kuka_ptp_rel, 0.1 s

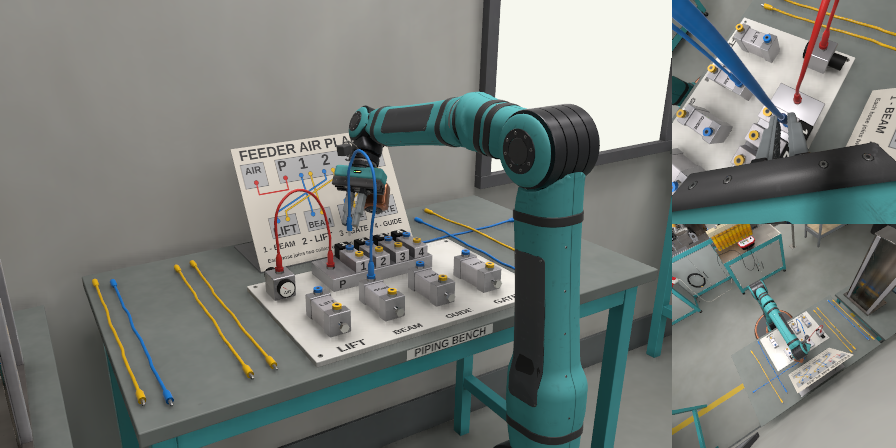R joints -10 0 102 28 102 49, 540 186 137, -46 39 -80, 64 77 1, 12. Camera -724 596 623, 90 -27 -35, -29 -96 -3

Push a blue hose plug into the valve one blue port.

PTP_REL {A1 0.01, A2 0.01, A3 0.35, A4 -0.12, A5 -0.37, A6 -0.18}
GRIP(0.2)
